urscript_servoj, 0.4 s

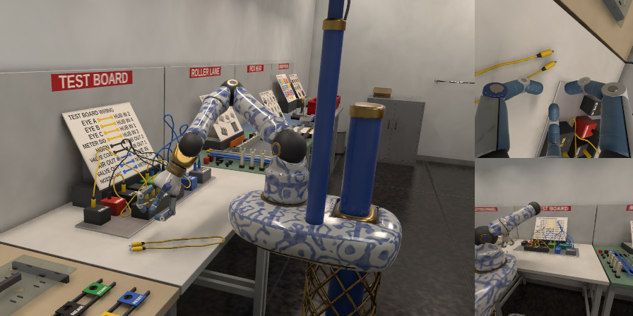R joints 39 64 78 137 -112 47 119, 436 215 93, 38 34 -86, 93 -18 33, 37, tips 0 -27 133, 23 13 133, -23 13 132. Torso joints 588. Base. Camera -198 1274 597, 31 -92 -25, -94 -33 5
servoj([0.6789, 1.1155, 1.3586, 2.3920, -1.9511, 0.8281, 2.0722])
rq_move(188)
set_thumb([0.000, -0.027, 0.133])
set_index([0.023, 0.013, 0.133])
set_middle([-0.023, 0.013, 0.132])
set_torso([0.588])
set_base([0.000, 0.000, 0.0000])

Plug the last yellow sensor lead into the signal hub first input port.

servoj([0.6798, 1.1976, 1.3461, 2.4354, -2.0649, 0.8617, 2.2602])
rq_move(193)
set_thumb([0.000, -0.026, 0.133])
set_index([0.022, 0.013, 0.133])
set_middle([-0.022, 0.013, 0.133])
